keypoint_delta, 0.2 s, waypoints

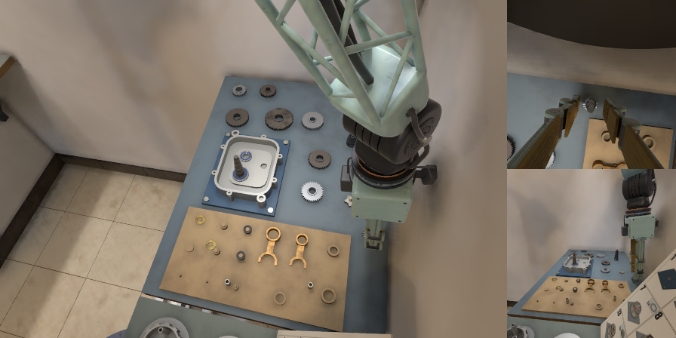R 183 666 261, 14 99 -3, -23 0 -97, 48. Camera 733, -8 84 53, 100 10 0

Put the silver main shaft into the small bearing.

R500500500499500495501499504
